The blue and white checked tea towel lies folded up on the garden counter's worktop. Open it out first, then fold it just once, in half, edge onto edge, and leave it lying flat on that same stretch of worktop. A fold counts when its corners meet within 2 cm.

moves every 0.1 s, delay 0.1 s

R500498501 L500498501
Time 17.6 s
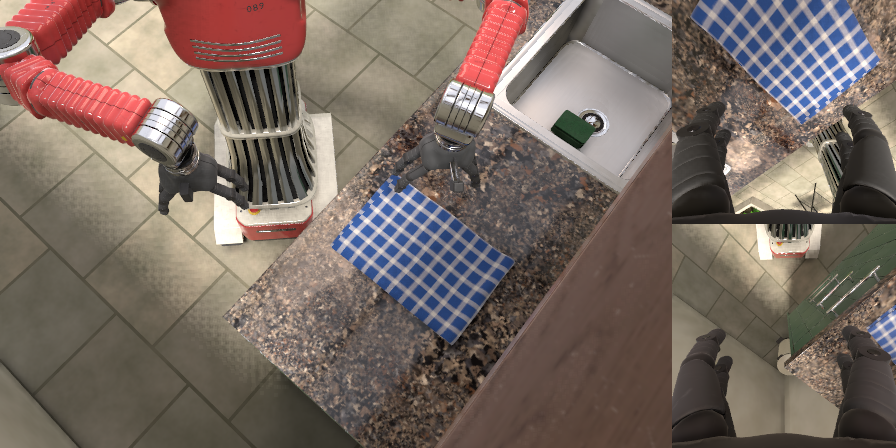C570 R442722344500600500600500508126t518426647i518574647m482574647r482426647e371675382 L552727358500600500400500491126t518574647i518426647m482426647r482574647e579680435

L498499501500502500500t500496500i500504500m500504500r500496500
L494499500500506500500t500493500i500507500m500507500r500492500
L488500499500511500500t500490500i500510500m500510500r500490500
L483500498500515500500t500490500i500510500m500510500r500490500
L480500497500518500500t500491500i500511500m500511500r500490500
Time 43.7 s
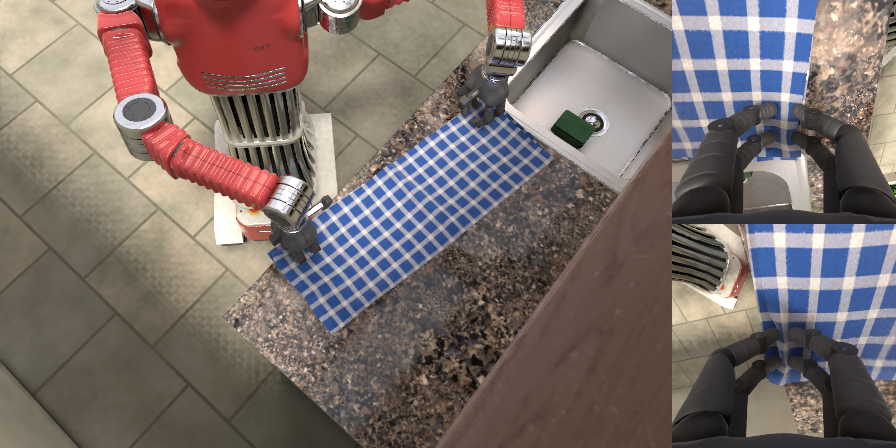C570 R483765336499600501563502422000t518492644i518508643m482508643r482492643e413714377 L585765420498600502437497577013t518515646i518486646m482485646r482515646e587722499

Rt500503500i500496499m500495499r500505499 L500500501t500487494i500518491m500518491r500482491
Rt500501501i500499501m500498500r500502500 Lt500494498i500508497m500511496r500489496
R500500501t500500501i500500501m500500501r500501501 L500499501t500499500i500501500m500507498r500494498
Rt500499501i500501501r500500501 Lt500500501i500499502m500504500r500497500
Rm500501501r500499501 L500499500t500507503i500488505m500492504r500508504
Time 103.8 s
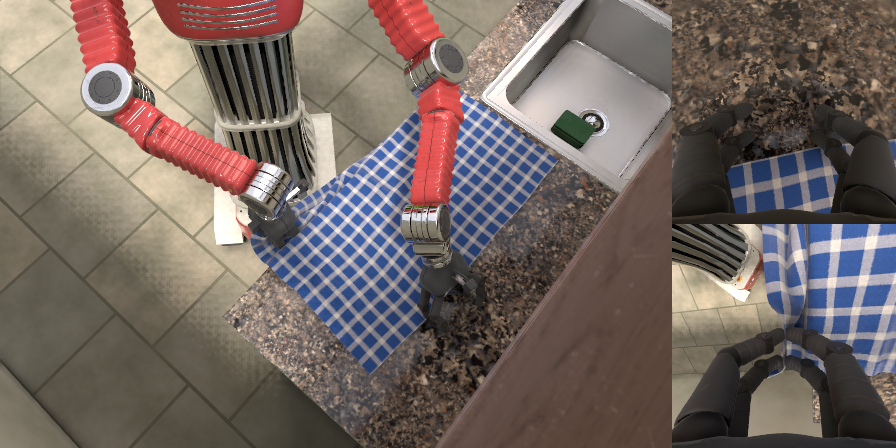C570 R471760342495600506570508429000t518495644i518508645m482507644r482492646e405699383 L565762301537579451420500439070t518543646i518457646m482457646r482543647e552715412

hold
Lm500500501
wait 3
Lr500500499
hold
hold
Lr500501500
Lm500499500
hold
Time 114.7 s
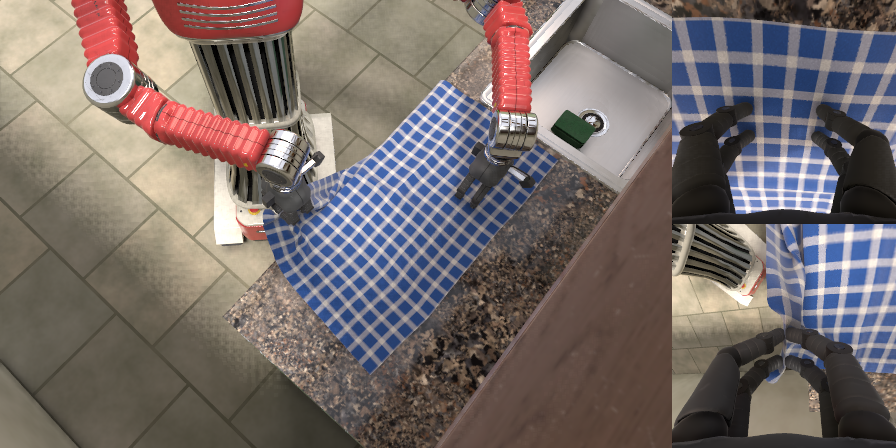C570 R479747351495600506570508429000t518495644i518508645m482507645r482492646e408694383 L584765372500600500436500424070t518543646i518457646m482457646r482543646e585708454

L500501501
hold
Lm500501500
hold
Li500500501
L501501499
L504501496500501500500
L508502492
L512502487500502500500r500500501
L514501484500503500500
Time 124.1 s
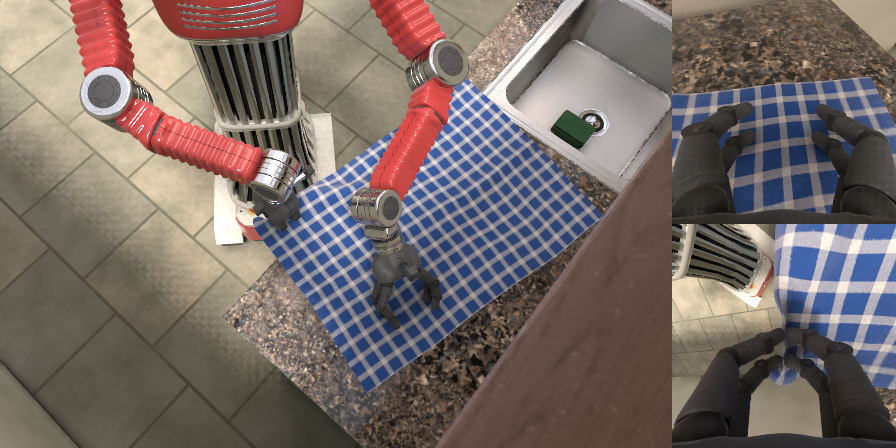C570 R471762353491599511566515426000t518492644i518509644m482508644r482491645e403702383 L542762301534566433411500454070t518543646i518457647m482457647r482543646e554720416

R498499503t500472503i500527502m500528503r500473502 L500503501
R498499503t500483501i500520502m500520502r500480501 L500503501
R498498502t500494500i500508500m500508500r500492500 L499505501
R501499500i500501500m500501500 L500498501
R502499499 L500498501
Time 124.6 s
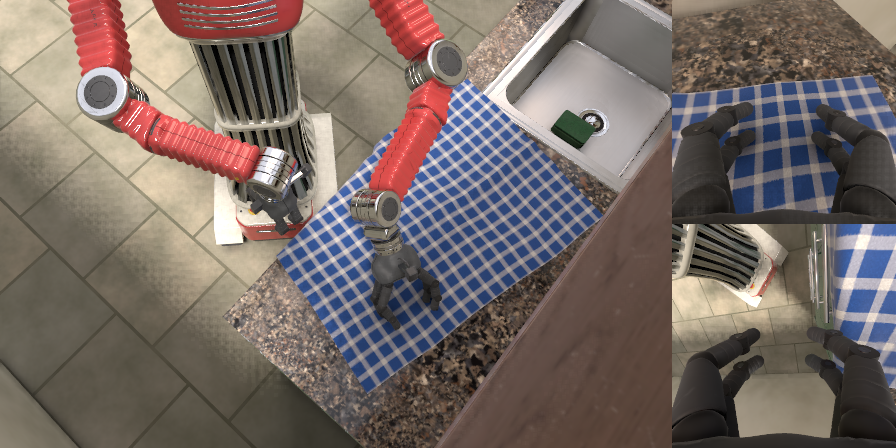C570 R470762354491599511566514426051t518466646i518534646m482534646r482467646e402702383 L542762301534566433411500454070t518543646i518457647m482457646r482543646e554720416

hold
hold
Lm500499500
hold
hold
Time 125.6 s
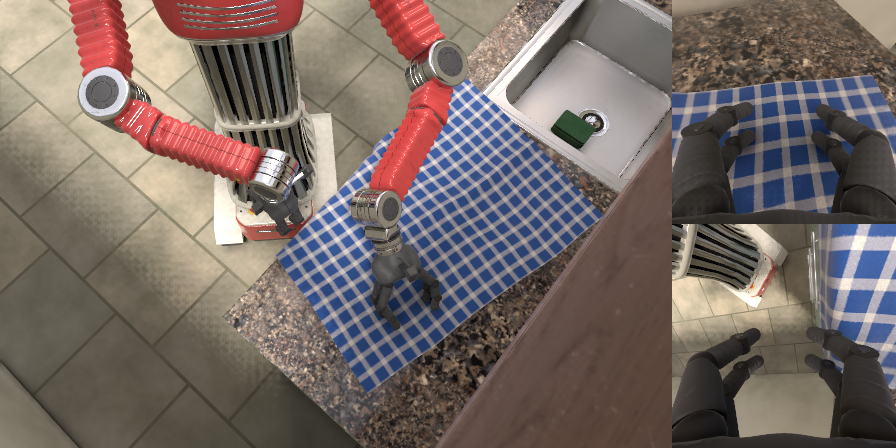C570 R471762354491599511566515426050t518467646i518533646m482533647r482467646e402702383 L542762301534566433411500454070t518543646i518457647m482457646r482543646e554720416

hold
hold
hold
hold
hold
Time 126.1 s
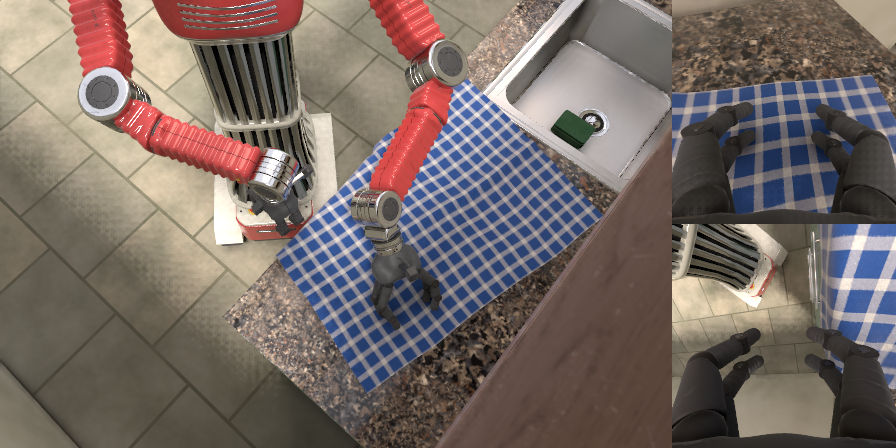C570 R471762354491599511566515426050t518467646i518533646m482533647r482467646e402702383 L542762301534566433411500454070t518543646i518457647m482457646r482543646e554720416

hold
hold
hold
hold
hold
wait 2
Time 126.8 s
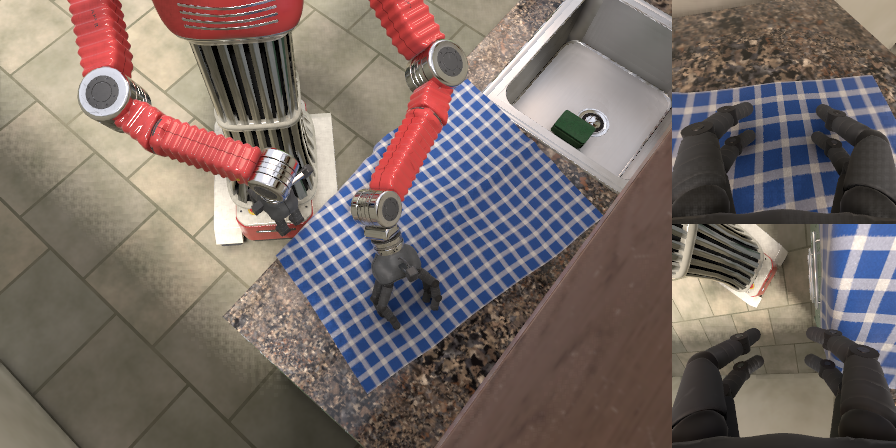C570 R471762354491599511566515426050t518467646i518533646m482533647r482467646e402702383 L542762301534566433411500454070t518543646i518457647m482457646r482543646e554720416

R499496502500499500500 L500500501
R499492503499497500500 L501501500499500499500
R502487506498492500500 L507501495499499499500m500499501
R505483508496487499500 L512501491500497500500e496493493
R506480508495483498500 L516501488500496500500e495488489
R507480508495482498500 L517501487500496500500e495486488
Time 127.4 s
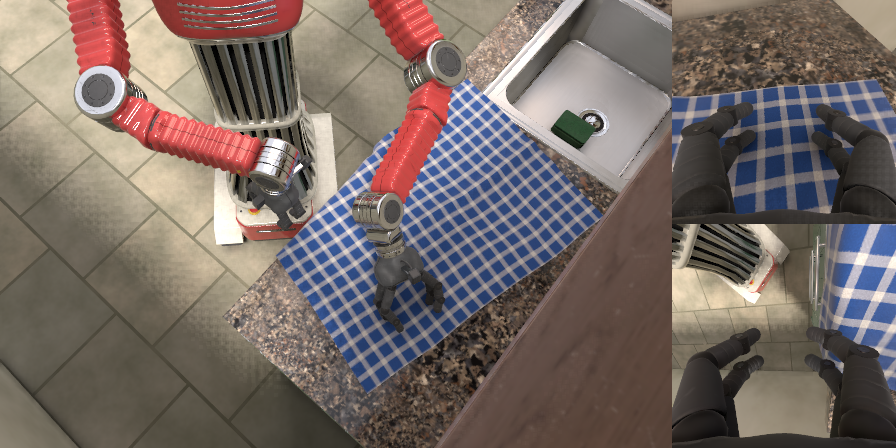C570 R472757356491599506575511435050t518467646i518533646m482533647r482467646e400699382 L545762298536566434412500452070t518543646i518457647m482457647r482543646e553717413

R509485509495483499500 L516501488500496500500e494487489
R513490510495483499500 L516501489500496501500e493490490
R514492510495482499500 L516501489500496501500m500499500e492490490
R514493510495483498500 L515501489500496500500e491490490
R514492510495483498500 L515501489499496500500e490491490
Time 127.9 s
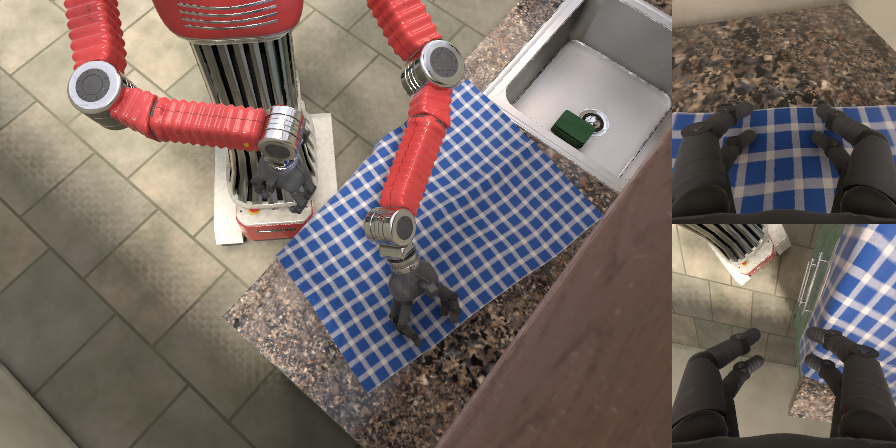C570 R477751360493600494592504461050t518467646i518533646m482533647r482467646e401696382 L553762292541566437416500446070t518543646i518457647m482458647r482543646e549711407

R513493509495483498500 L514501489499497500500e488493489
R513492510495482498500 L515501489500497500500e486491489
R513493510495482498500 L516501489500496500500e483492488
R513493509495483499500 L515501489500496500500m500498500
R514494509495484499500 L514501489500497500500r500500501
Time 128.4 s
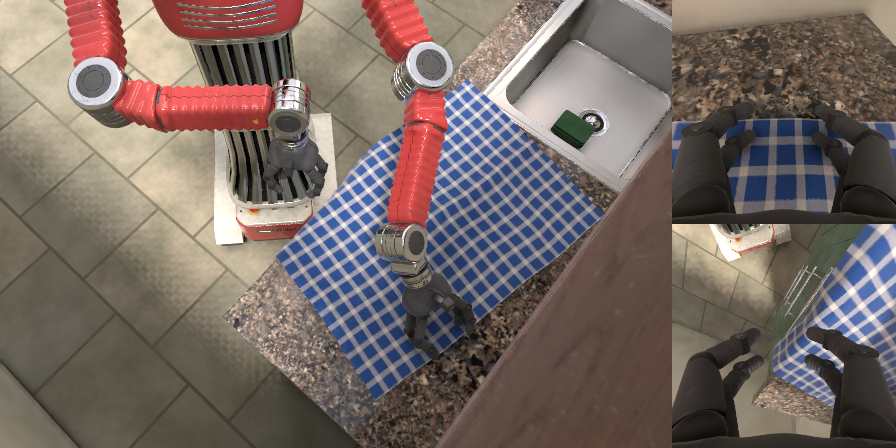C570 R484748365500599484600498491050t518467646i518533646m482533647r482467646e403693382 L561762286545566440420500440070t518543646i518457647m482457647r482543646e541707401

R512494508496486499500 L512501491499497500500
R508495505497490499500 L509501494499498500500
R504497503 L506501497
R501498502500498499500 Lr500499500
Lm500500501
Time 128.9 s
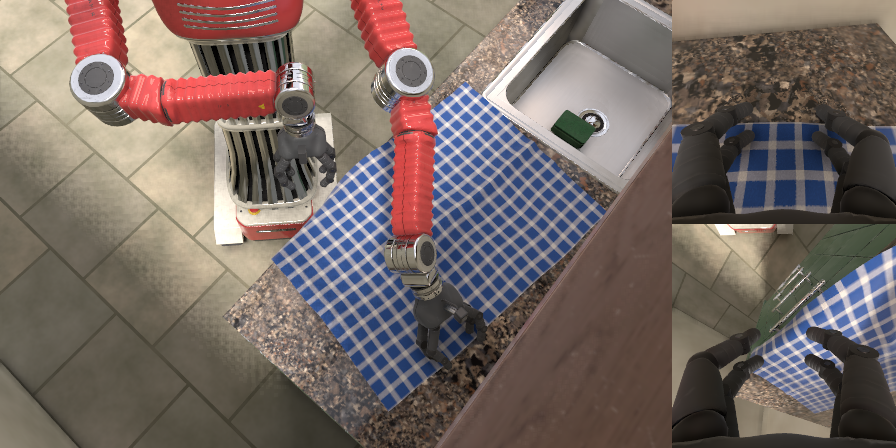C570 R488746367505598479600497509050t518467646i518533646m482533647r482467646e403692382 L565762283547566441422500438070t518543646i518457647m482456646r482544647e534706398

R500499500500500500500
hold
hold
Lr500498500
L500501501500500500500m500501500
hold
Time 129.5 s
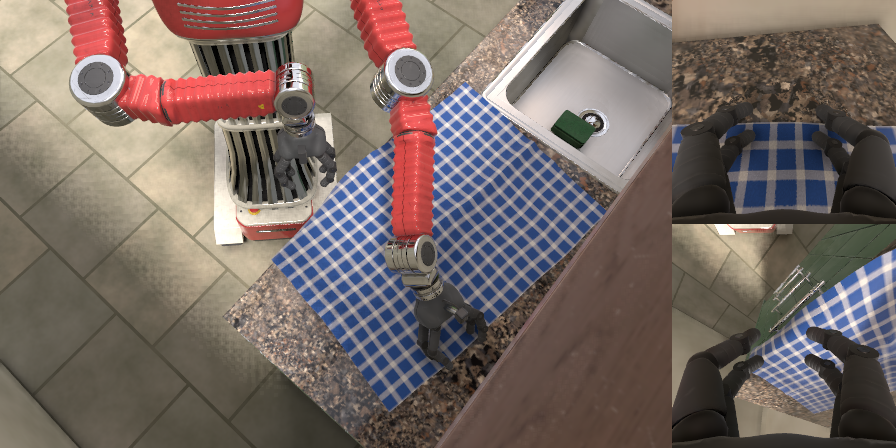C570 R488746367505598479599497509050t518467646i518533646m482533647r482467646e403692382 L565762283547566441422500437070t518543646i518457647m482457647r482543647e534706398

L500497501
L499488502e511492502
L496479505501500502500r500499500
R500498502 L491475511505500504500r500501500
L486480517509499507500
L483486520512499510500
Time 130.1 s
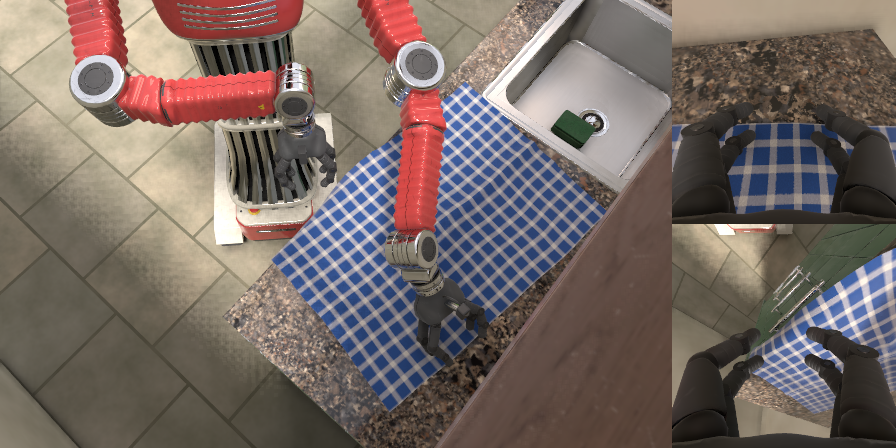C570 R488746367505598479599497509050t518467646i518533646m482533647r482467646e403692382 L564756285546569443422500437070t518543646i518457647m482457647r482542647e540702400

L481492521514499511500
L481494522514500512500
L479494523515500512500
L481495523515500512500
L479497524514499511500
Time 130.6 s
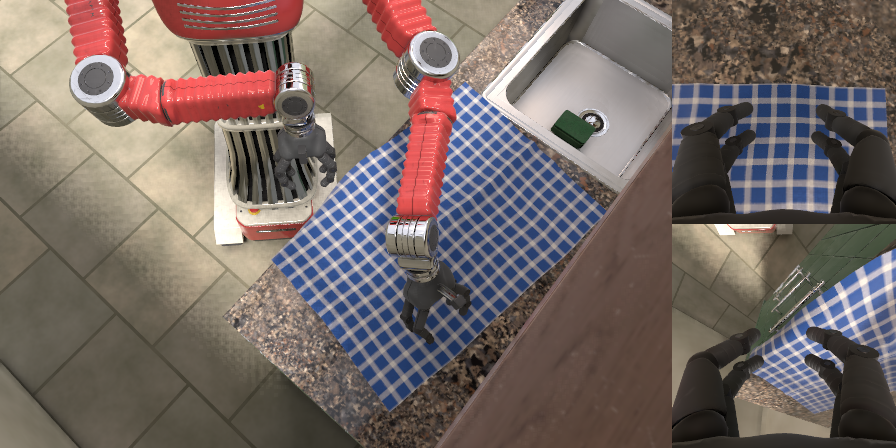C570 R488746367505598479599497509050t518467646i518533646m482533647r482467646e403692382 L553752297529588464423500436070t518543646i518457647m482457647r482543647e544696400

L477500527514499511500
L474503531515499512500
L471506533515499512500
L470509534514499511500
L472513532513500511500
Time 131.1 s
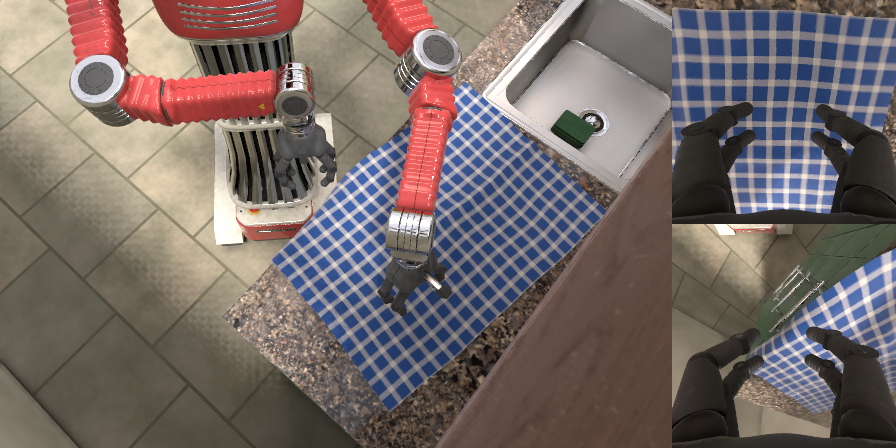C570 R488746367505598479599497509050t518467646i518533646m482533647r482467646e403692382 L539754312511599487424500435070t518543646i518457647m482457647r482543647e545697401

L478517526511500509500
L487521516507499505500
L494518506503499502500
L499510502
hold
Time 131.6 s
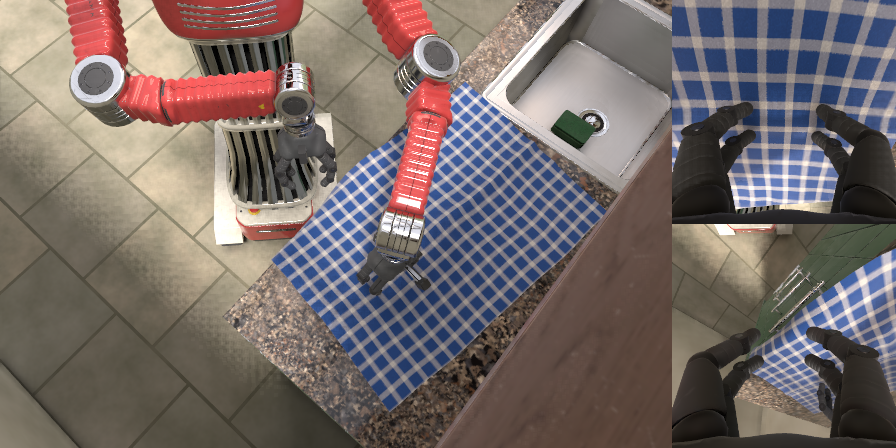C570 R488746367505598479599497509050t518467646i518533646m482533647r482467646e403692382 L531763321501600500424500434070t518543646i518457647m482457647r482543647e545702402

hold
hold
L500499501
L500502501
L500504501
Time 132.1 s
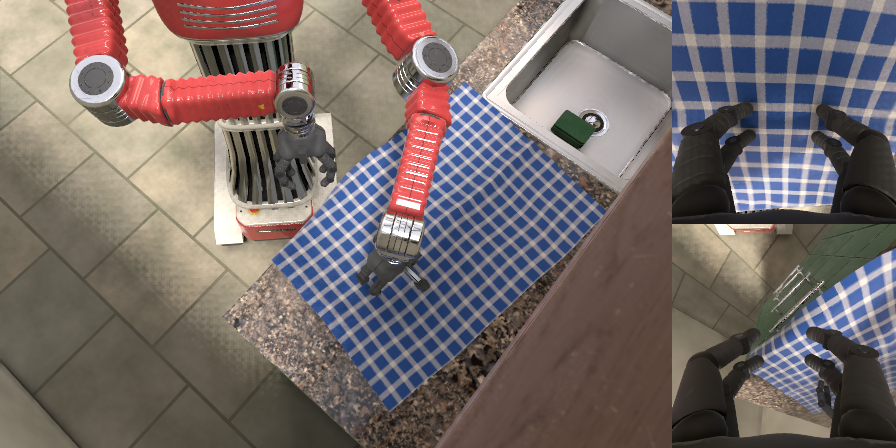C570 R488746367505598479599497509050t518467646i518533646m482533647r482467646e403692382 L531765321500600500425500434070t518543646i518457647m482457647r482543647e545702402

L500503501
L500502501
hold
hold
Lm500499500
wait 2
L501502500
L503501498500499500500
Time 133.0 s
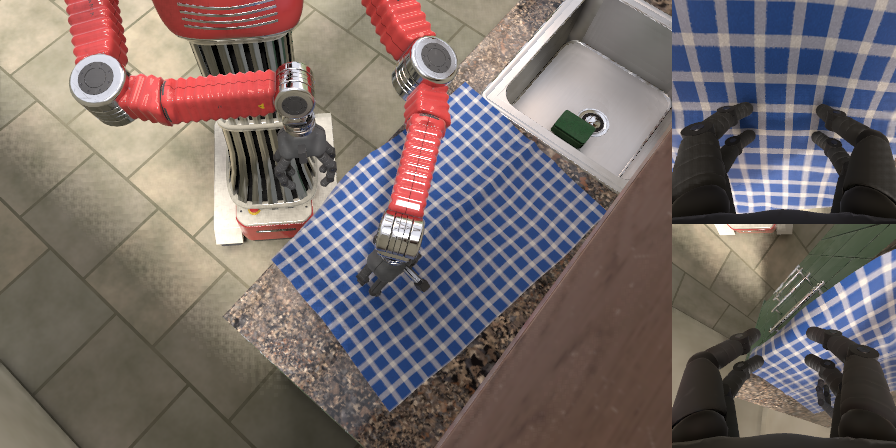C570 R488746368505598479599497509050t518467646i518533646m482533647r482467646e403692382 L531765321500600500425500434070t518543646i518457647m482457647r482543647e544703402

L507501496500498500500
L511501494500497500500i500499500
L514501492500496500500
L515501491500496500500
L515501491499496500500
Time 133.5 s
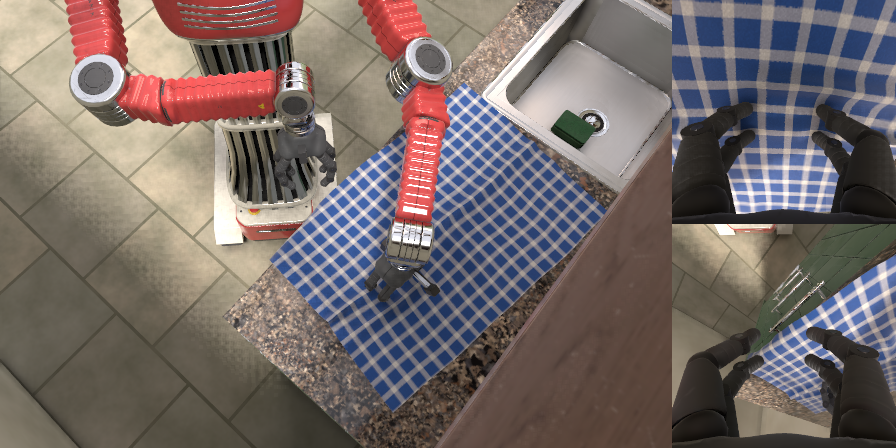C570 R488746368505598479599497509050t518467646i518533646m482533647r482467646e403692382 L536765317500600500428500430070t518543646i518457647m482457647r482543647e540700399

L515501491499496500500
L515502492500496500500
L511501493500497500500
L508501495499498500500
L504501498499499500500
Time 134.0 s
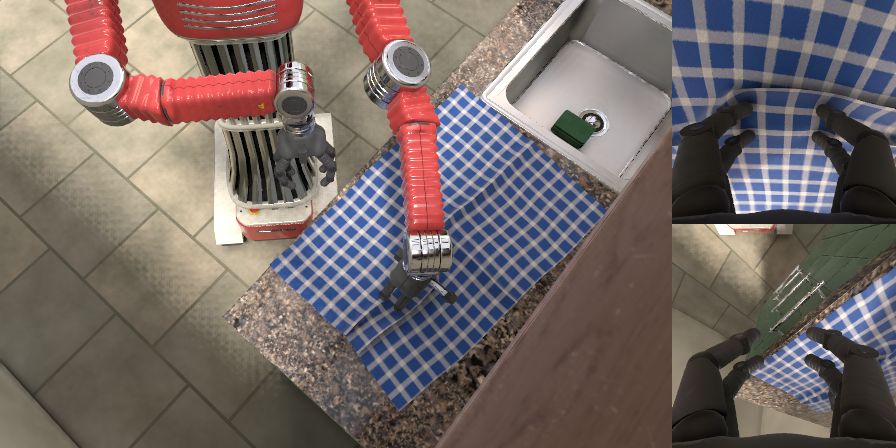C570 R488746367505598479599497509050t518467646i518533646m482533647r482467646e403692382 L542765314500600501432500426070t518543646i518457646m482457647r482543647e531697395

Lm500501500
hold
hold
L501490500
L501479500
L502470498497501498500
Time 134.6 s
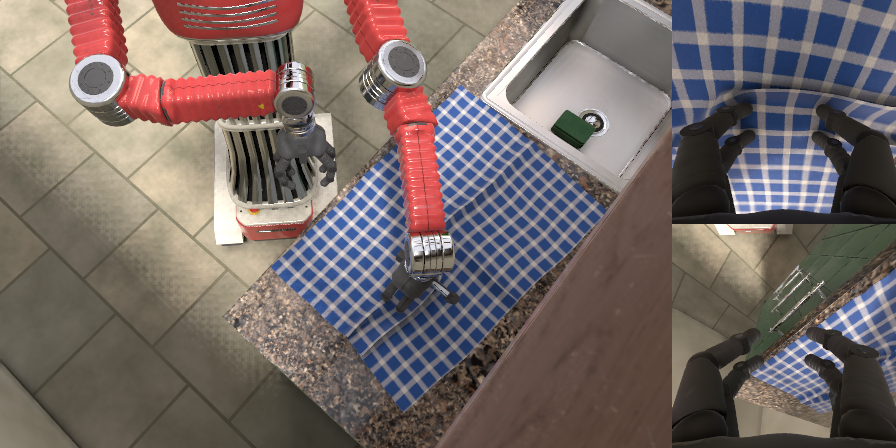C570 R488746367505598479599497509050t518467646i518533646m482533647r482467646e403692382 L542764314500600500433500426071t518543646i518456647m482457647r482543647e529695394

L503471497494502495500i500501500
L505480494490504492500
L505491491487505490500
L505496489486505489500
L506496489486505489500
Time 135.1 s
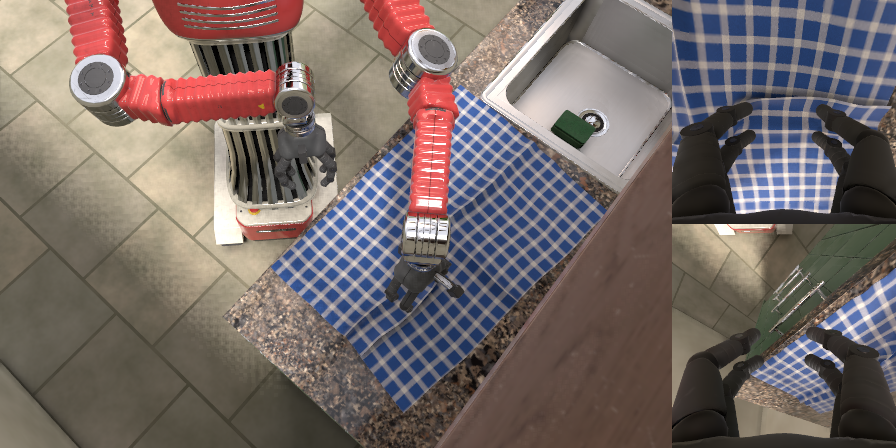C570 R488746367505598479599497509050t518467646i518533646m482533647r482467646e403692382 L545754309512598485428498430070t518543646i518457647m482457647r482543647e546695401

L506495489486505489500
L506496489486505489500
L507498489486505489500
L507499489486505489500
L507501487485505489500
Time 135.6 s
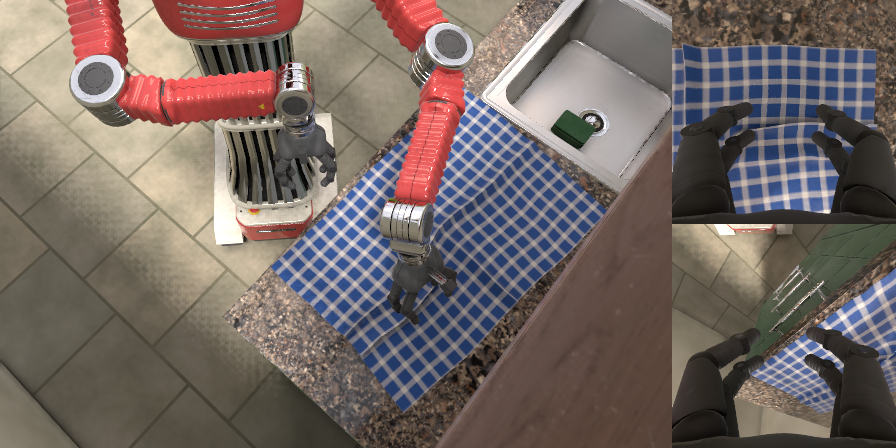C570 R488746367505598479599497509050t518467646i518533646m482533647r482467646e403692382 L549752302529587460422497438070t518543646i518457647m482457647r482543647e553698406

L508502486485505490500
L508504487486505489500
L509504487486505489500
L507507487487505490500
L507511489488504491500
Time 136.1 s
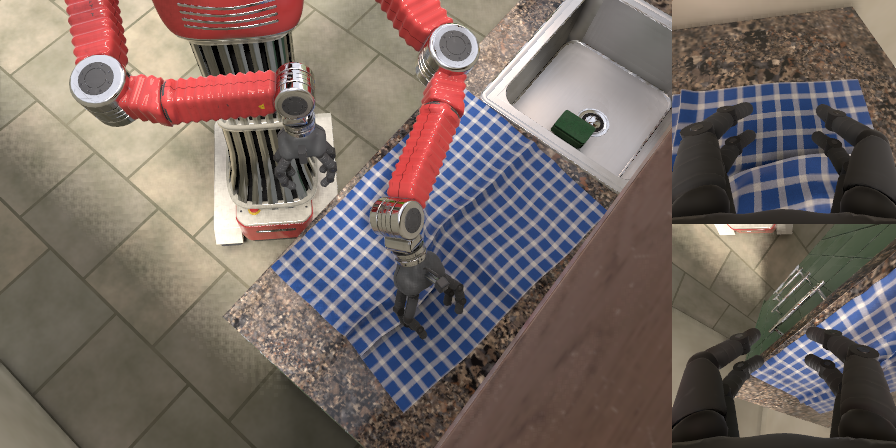C570 R488746367505598479599497509050t518467646i518533646m482533647r482467646e403692382 L553753295539570440417498445070t518543646i518457647m482457647r482543647e555701408

L504516493492503493500
L502518497496502497500
L500512500498501499500
L500504501
hold
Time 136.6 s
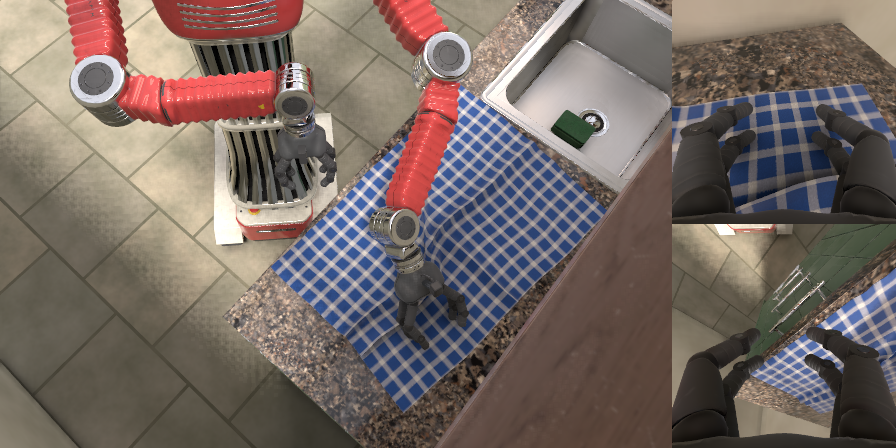C570 R488746367505598479599497509050t518467646i518533646m482533647r482467646e403692382 L555761291542558430414500449070t518543646i518457647m482457647r482543647e553707409

hold
hold
L500500501
L500502501
L500503501
L500503501
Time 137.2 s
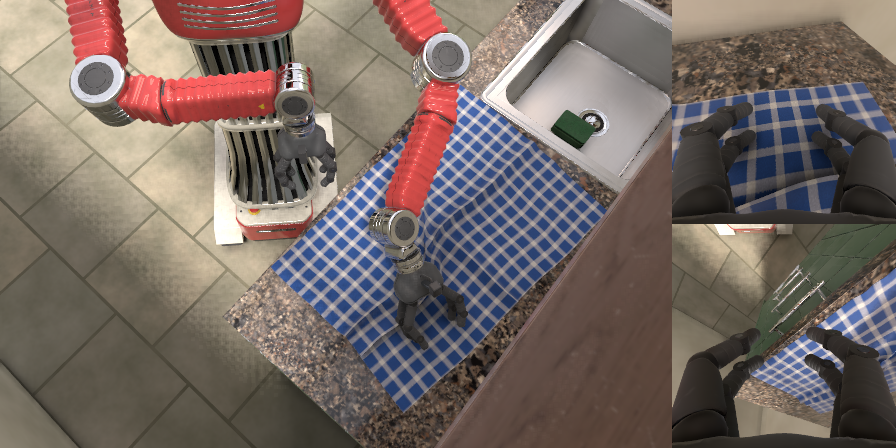C570 R488746367505598479599497509050t518467646i518533646m482533647r482467646e403692382 L555762291542558430414500449070t518543646i518457647m482457647r482543647e553708409

L500505501
L500499501
hold
hold
hold
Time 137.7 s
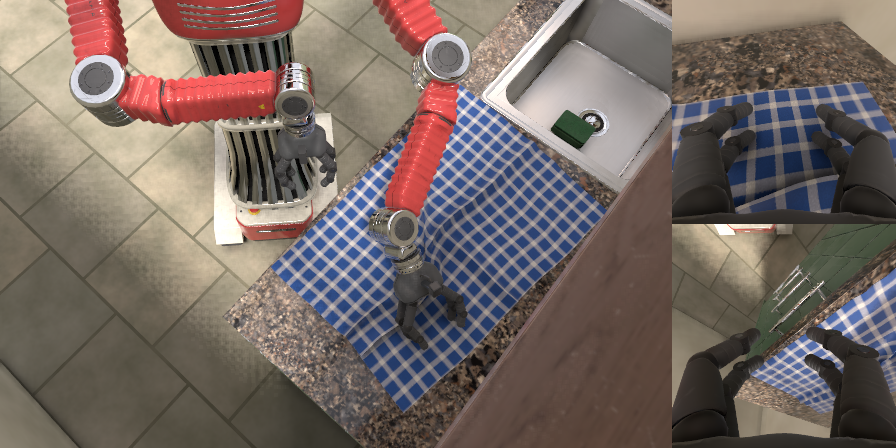C570 R488746367505598479599497509050t518467646i518533646m482533647r482467646e403692382 L555762291542558430414500449070t518543646i518457647m482457647r482543647e553708409

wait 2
L502499498500499500500
L505500495m500499500
L508500492500498500500
L510500490500498500500
L511500489500498500500
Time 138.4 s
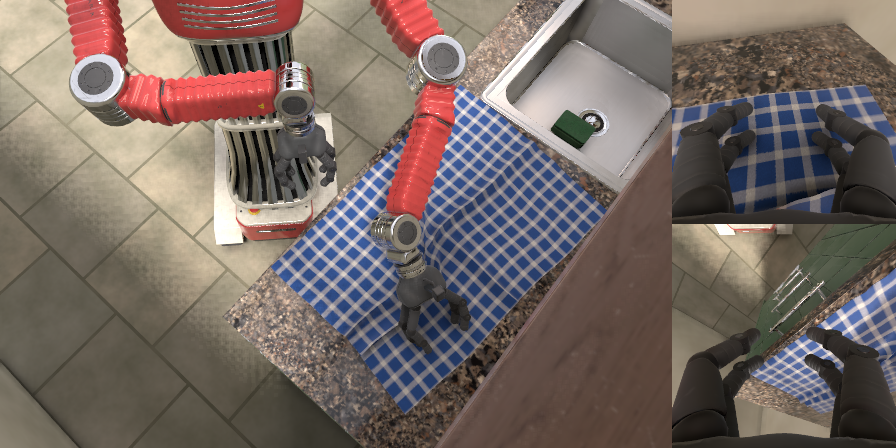C570 R488746368505598479599497509050t518467646i518533646m482533647r482467646e403692382 L557762289543558431415500447070t518543646i518457647m482457646r482543647e551708408

L510500489500498500500
L510500489500498500500r500499500
L510500489500498500500
L511501488500498500500
L511501489500498499500m500500501
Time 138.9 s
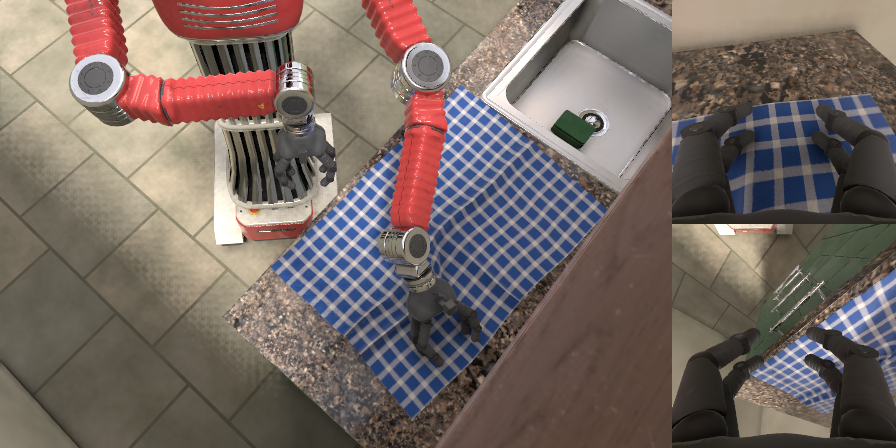C570 R488746368505598479599497509050t518467646i518533646m482533647r482467646e403692382 L562762283545559433417500444070t518543646i518457647m482457646r482543647e543707403

L509501491500498499500
L507500494
Lm500501500
hold
hold
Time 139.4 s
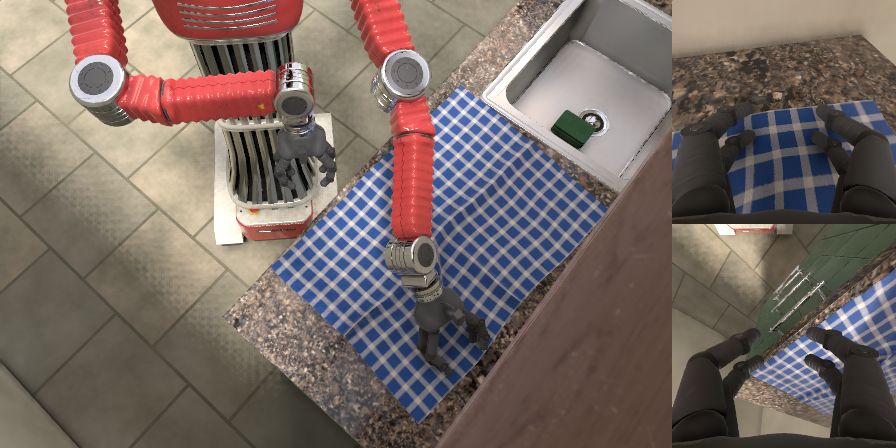C570 R488746367505598479599497509050t518467646i518533646m482533647r482467646e403692382 L565762279547558434418500443070t518543646i518457647m482457647r482543646e533706398

R504499502499498500500 L499491502t500498500i500502500m500502500r500498500e510493502
R508500503497495499500 L498481504t500495500i500505500m500505500r500495500
R515500504495492498500 L502474509502499502500m500508500r500495500
R519500505493489498500 L507475515505498505500t500495500i500505500m500505500r500495500
R521501506492487497500 L513480518507497506500t500495500i500505500m500505500r500495500
